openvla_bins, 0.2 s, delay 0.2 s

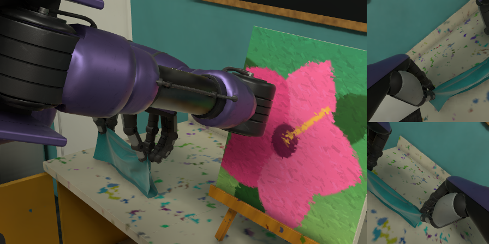R -105 86 1721, 2 93 36, 81 -23 55, 0, tips 26 69 218, 38 91 221, 7 89 219, -22 88 213, -48 92 191. L -249 13 1948, 2 93 36, -81 22 -54, 0, tips 26 -68 218, 37 -91 221, 7 -87 219, -22 -88 213, -48 -91 191. Camera 824, -2 -93 -36

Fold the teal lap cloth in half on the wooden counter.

128 129 128 128 128 128 0 128 128 128 128 128 128 128 128 128 128 128 128 128 128 128 128 129 129 128 128 128 0 128 128 128 128 128 128 128 128 128 128 128 128 128 128 128
